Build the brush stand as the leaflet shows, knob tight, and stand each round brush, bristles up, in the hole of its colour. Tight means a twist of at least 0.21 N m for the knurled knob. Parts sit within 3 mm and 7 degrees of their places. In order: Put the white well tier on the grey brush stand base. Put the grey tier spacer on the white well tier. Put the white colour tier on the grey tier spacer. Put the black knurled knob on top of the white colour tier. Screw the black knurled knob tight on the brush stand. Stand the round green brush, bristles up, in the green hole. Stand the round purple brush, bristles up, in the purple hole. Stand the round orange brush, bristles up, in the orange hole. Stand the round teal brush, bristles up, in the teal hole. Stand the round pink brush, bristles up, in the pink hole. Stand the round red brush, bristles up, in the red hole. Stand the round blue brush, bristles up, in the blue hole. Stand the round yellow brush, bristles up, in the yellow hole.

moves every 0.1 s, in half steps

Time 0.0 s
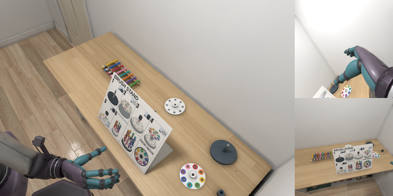C551 R476650313589515543545462419096t515488623i521606624m504606625r487607622l472604602e393573313

R498500499
B503498502
B509491506
R501500498 B519482512
B528473518
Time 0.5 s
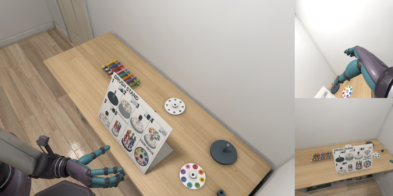C551 R481650314588515545547462421096t515488623i521606624m504606625r487607622l472604602e397573313

B537466523
B543460526
B548456529
B550454531
B550455531
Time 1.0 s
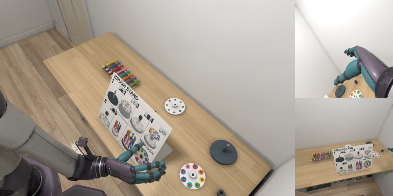C551 R511650319583515554555462426096t515488623i521606624m504606625r487607622l472604602e426573309

B547457529
B542461526
B536466523
B529473518
B520482513
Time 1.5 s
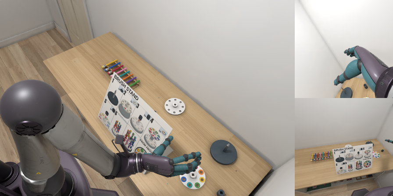C551 R535650325578515560561462430096t515488623i521606624m504606625r487607622l472604602e452572308

B510491507
hold
hold
hold
hold
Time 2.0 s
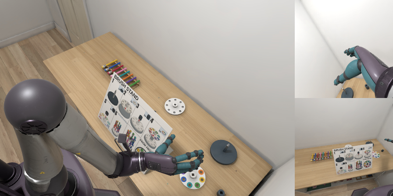C551 R536650326578515561561462431096t515488623i521606624m504606625r487607622l472604602e455572308

hold
hold
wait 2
Rr500497501
Ri501500500m501500500r500476499l501488505
Ri502500500m502500500r501442481l505457504
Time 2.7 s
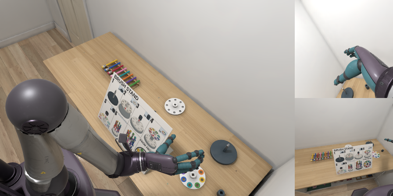C551 R536650326578515561561462431096t515488623i521606624m504606625r487598623l472601604e455573309

Ri502500500r502441455l507438480
Rr503465451l505452456
Rl502481460
Rl501499477
Rl501500495
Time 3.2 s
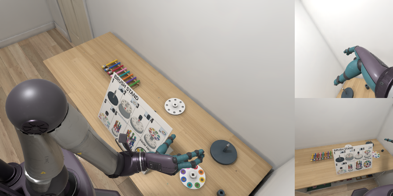C551 R536650326578515561561462431096t515488623i523606624m506606625r490540570l478539564e455573309

R500500503497498500500t500508501i500489501m500492500r500500496l500500496
R501500514492492501500t500512501i500485501m500488500
R503502531482484501500t500514501i501487500m500488500l500501498
R507506558469472500500t500512500i501489500m500488500
R510512586456460500500t500513500i500488500m500488500
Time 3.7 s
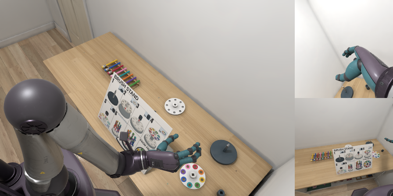C551 R537651330574520565566457438072t515503624i524588625m506591625r490540567l479539560e455572308

R513518614443448500500t500513500i500488500m501488500
R517526635436440500500t500511500i500495500m501488500
R517536648433440500500t500503500i500496500m500495500
R516546652433440500500t500502500m500496500
R515556653436444500500t500502500i500497500
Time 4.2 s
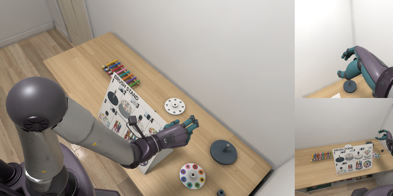C551 R539657356548548573580442486046t515516624i524576625m506577625r490540567l479539560e455573310

R516564652439446499500t500500499i500499500
R516572649443448500500t500506499i500496499m500497499r500501499l500500499
R515578646445450502500t500501500i500501500m500499500l501500500
R515584643446452500500i500501500l501500500
R513590639446454500500m500501500l500500501
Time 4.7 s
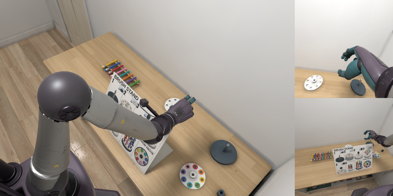C551 R542672384523575562577447536041t515519624i524575625m507575625r490541566l479539559e465578319

R513598637449454500500m500501500
R511604633450456501500
R510610627452456499500
R510616621452458499500e585588564
R512620613454460499500e563596590
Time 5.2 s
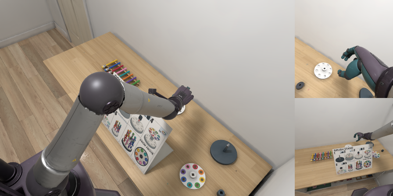C551 R544693409507592538561466572042t515518624i524575625m507575625r490541566l479539560e481590330

R512624605454460499500e533606625
R510628598457462499500e506618649
R507632590457462499500e487628652
R504624575460468499500e487630631
R502610558467472499500e489622602
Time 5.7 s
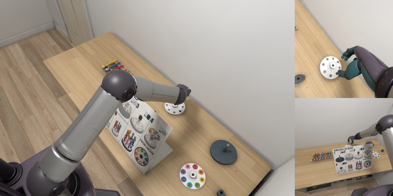C551 R546718427500599511539490591042t515518624i524575625m507575625r490541566l479539560e484612355

R500584538477482500500
R500560523486488499500
hold
hold
R500504500
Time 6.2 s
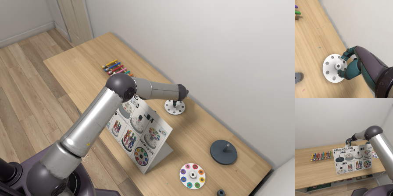C551 R546730432500600500531500595042t515518624i524575625m507575625r490541566l479539560e483625364

hold
hold
hold
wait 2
R499496494
hold
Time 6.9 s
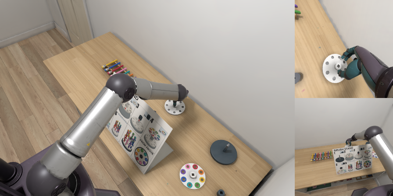C551 R546730432500600500531500595042t515518624i524575625m507575625r490541566l479539560e483625365

R499496494
hold
hold
R498506496
R498514496
R498530496502500501500
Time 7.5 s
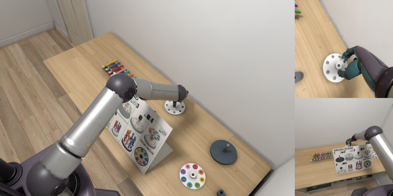C551 R546731432500600500531500595042t515518624i524575625m507575625r490541566l479539560e483625364

R498540496
R498540496
R498532499
R500520497
R500508497501500498500
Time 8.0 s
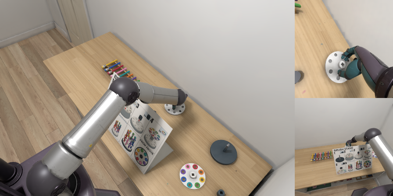C551 R546738432499600500531500595042t515518624i524575625m507575625r490541566l479539560e485630365

hold
hold
hold
hold
Rt500505500i500495500m500495500
hold
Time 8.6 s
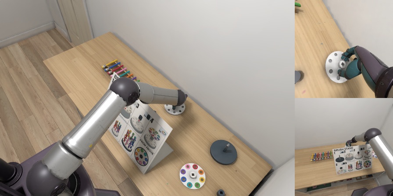C551 R546738432500600500531500595037t515521624i524573625m507573625r490541566l479539560e486630364

Ri500495500m500495500
Rt500504500i500496500m500495500
Ri500496500m500495500
Rt500504500i500496500m500495500
Rt500504500i500495500m500495500
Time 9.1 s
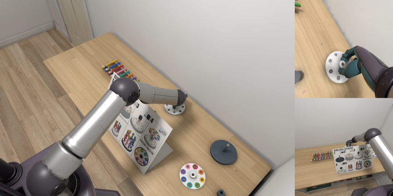C551 R546738432500600500531500595025t515526624i524566625m507566625r490541566l479539560e486630364

Rt500504500i500495500m500499500
Rt500499500i500495500
Rt500505499i499499500m500497499l500500499
Rt501512497i499496499m499493498r500500498l500500497
Rt501515496i499496498r500500497l501500497
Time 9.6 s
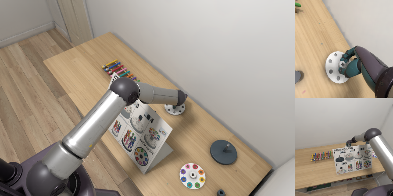C551 R546738432500600500531500595022t515527624i524563626m506564625r490541564l478539558e486630364

Ri499495498m500494498r500500497
Rt501514496i499494498m500492497r500500497l501501497
R500496497i499493498r500500497
R500490497t501514496r500500497l500500498
R501478496t501515496r500500497l500500498
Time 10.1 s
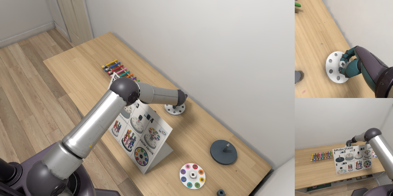C551 R546738431500600500531500595021t515528624i524563625m506564625r490541560l479540554e486630364

R505462491500502500500l500500498
R515446479500504500500i499493498m500491497r500501497l500501498
R529430461500506500500t501516496l500501498
R548422438500510500500t501518495i499492497m499490496e505448468
R564420415500512500500t501519495i499491498r499501499l500501499e514446457
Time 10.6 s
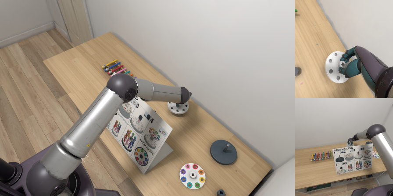C551 R551727426500600501534499594020t515528624i524563625m506564626r490541557l478541551e484623362

R580426395500516500500e523452449
R590434380500516500500r499502499e528462446
R595442373500518500500e533472444
R599450369500516500500
R600454367500516500500
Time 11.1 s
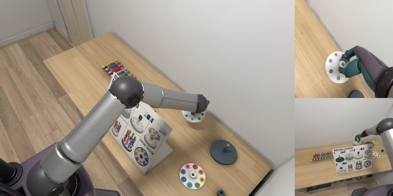C551 R568715403500600501544499590020t515528624i524563626m506564626r490543556l478542551e489615351

R602460364500516500500
R604466365500518500500
R604470365500518500500e549516442
R601478366500518500500
R599482369500518500500
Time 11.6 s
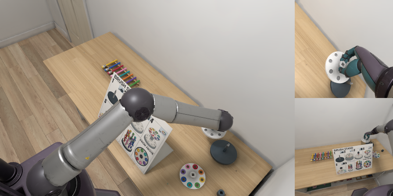C551 R588710378500600501554500584020t515528624i524563626m506564626r490543556l478542551e498616341

R590492380500518500500
R576500400500516500500
R556510424500512500500
R535514451
R518512471
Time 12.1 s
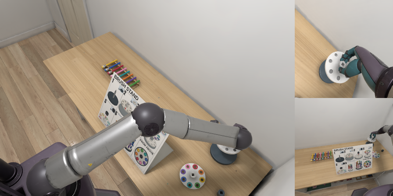C551 R600711361500600501561500579020t515528624i524563626m506564626r490543556l478542551e505623333

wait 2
R500498497
hold
R498498499500502500500
hold
Rt500518494i498491497
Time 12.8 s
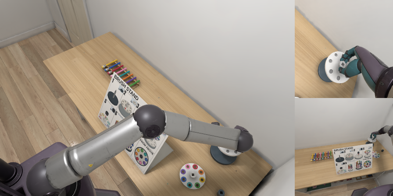C551 R601712360500600501562500579020t515528624i524563626m506564626r490543556l478542551e506624332

hold
hold
R496498502501498498500
R496500502
R496504502501496498500
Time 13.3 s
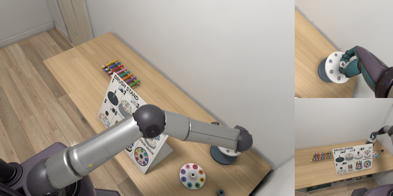C551 R601712360500600501562499579020t514528624i523562625m505564626r490543556l478542551e506624332

R496508502
R497512500
R497514500
R497514500
R497514500
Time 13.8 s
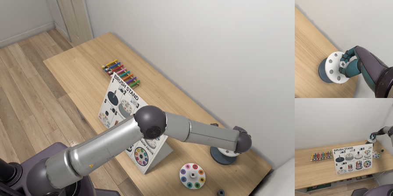C551 R601714360500600501561499580020t514528624i523562625m505564626r490543556l478542551e507625332

R497514500
R498514499
R498514499
R498512499
R497512500
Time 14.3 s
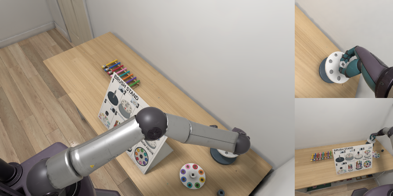C551 R601717361500600501561499580020t514528624i523562625m505564626r490543556l478542551e507627332

R497514500
R497514497
R497514497
R497514497
R498514499e506510492
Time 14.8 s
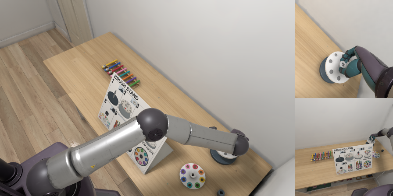C551 R601720360500600501561499580020t514528624i523562625m505564626r490543556l478542551e508628332

R498514499
R498514499
R497512500
R497514500
R497514500
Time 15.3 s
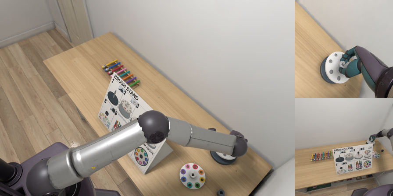C551 R601723361500600501561499580020t514528624i523562625m505564626r490543556l478542551e509630331

R498514499
R498514499
R498512499
R498512499
R498512499
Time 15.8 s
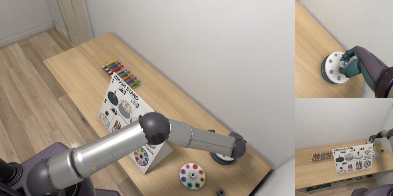C551 R601726361500600501561499580020t514528624i523562625m505564626r490543556l478542551e509632331

R497514497
R497514497
R497514497
R497514500
R497514500
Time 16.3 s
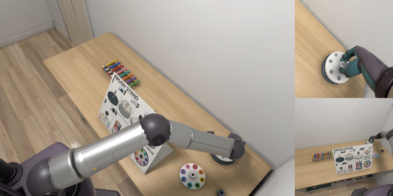C551 R601729360500600501561499580020t514528624i523562625m505564626r490543556l478542551e510634331

R497514500
R498512499
R498512499
R498514499
R497512500
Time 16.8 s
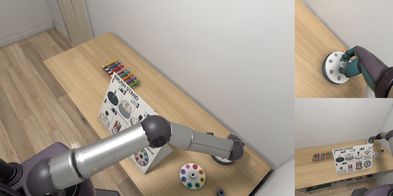C551 R601732361500600501561499580020t514528624i523562625m505564626r490543556l478542551e511636331

R498510499
R498506499
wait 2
Rt501514496i499493497m500492497
R497500497t500505499i500498499m500497499
Rt500499500i500501500m500501500
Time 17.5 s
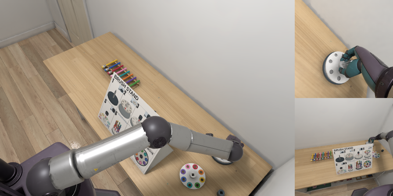C551 R601734361501600501561499580021t514527624i524563625m505564625r490543556l478542551e511637330

R497498497t500497500i500503500m500503500
R498490499t500495500i500505500m500505500
R498478499t500490500i500513500m500511500r500498504l501498502
R497458500t501493500i500511500r500499503l501497503
R497440500i500506500m501505500r500498507l500499504
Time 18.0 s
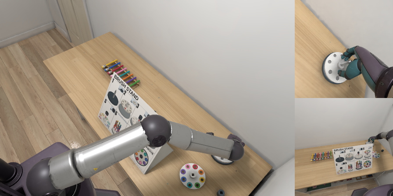C551 R601731360501600501561499580043t515518624i524576625m506576626r490542559l479539553e510635331

R497424497503502500500r500500504l500499503
R495412493506504502500r500500504
R493416484519512505500r500500502l501500502
R490428468531522510500r500500502l501500502e493442451
R483452448551538513500r500500502
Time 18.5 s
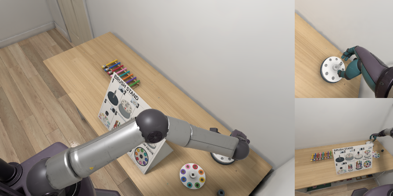C551 R600716358498599511566493575043t515518624i524576625m506576626r490541564l479539557e508625329

R477474427566552517500l500500502
R469496411577568516500r500499501
R464510399581578517500
R456520392580588516500
R451526389575596515500e497486389
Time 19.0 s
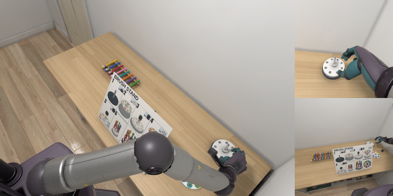C551 R594715343506581558593474527043t515518624i524576625m506576626r490540566l478539559e508616305

R449530389567602513500e495492424
R447536390560608512500e497498459
R449542392550612512500e501502493
R451546396543616514500
R453552405534618515500
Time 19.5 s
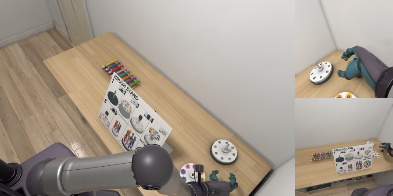C551 R586721323548558566586485451043t515518624i524576625m506576626r490540566l478539559e508615296

R457554416526616516500
R465554433519604515500
R472550449513588513500
R482542468510564510500
R491534482505542507500
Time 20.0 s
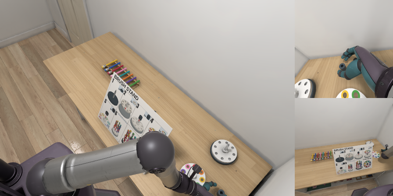C551 R581731311574558534543499410043t515518624i524576625m506576626r490540566l478539559e510619307

hold
R501510498502510501500
R500502500
hold
hold
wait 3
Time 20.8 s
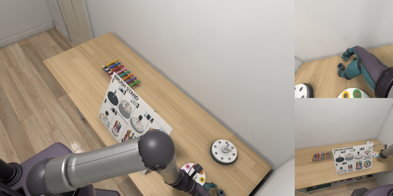C551 R582733310575559530537500407043t515518624i524576625m506576626r490540566l478539559e510621309

R499498502
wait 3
R503504500
R507512501
R515524504
R518532507
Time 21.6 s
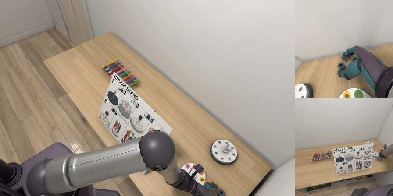C551 R583735311575559530537500407043t515518624i524576625m506576626r490540566l478539559e511623309

R516534505
R512528504
hold
hold
R500502500
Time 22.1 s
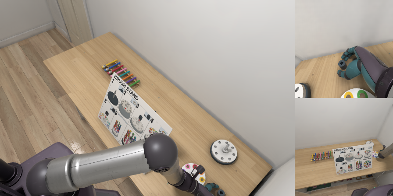C551 R585740311575559530537500407043t515518624i524576625m506576626r490540566l478539559e513628310

R500500500
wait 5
R496500499
hold
hold
hold
Rt500505500i500495500m500494500
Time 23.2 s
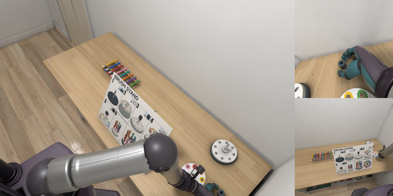C551 R585740311575559530537500407043t515518624i524576625m506576626r490540566l478539559e513628310

hold
Rt500505500i500495500m500494500
Rt500504500i500495500m500494500
Rt500504500i500496500m500494500
Rt500504500i500495500m500494500
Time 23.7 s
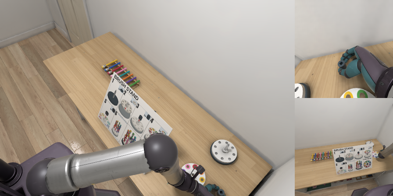C551 R585740311575559530537500407027t515525624i524567625m506566626r490540566l478539559e513628310

Rt500504500i500495500m500494499
Rt500499500i500495500m500499499
Ri500495500
Rt500509498i499498499m500496498
Rt501517496i499496498m499492498r500500497l500501498
